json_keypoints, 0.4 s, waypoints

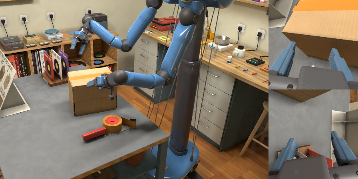R 612 -272 272, 48 47 -74, 69 31 65, 70. L 608 156 212, 39 -75 -53, -89 -17 -42, 70. Base. Camera 950 1481 931, -35 -80 -48, -92 39 3
{"right": {"points": [554.3, -328.2, 360.2, 581.2, -285.5, 242.5, 643.4, -258.0, 300.7]}, "left": {"points": [561.0, 246.5, 275.2, 568.2, 148.2, 193.3, 648.2, 163.8, 230.8]}, "base": [0.0, 0.0, 0.000]}

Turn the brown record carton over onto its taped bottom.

{"right": {"points": [534.3, -272.5, 297.8, 559.2, -206.4, 190.9, 625.2, -195.6, 250.6]}, "left": {"points": [542.6, 250.1, 260.4, 557.0, 160.9, 169.6, 631.2, 167.0, 219.6]}, "base": [-0.2, -0.2, -0.001]}
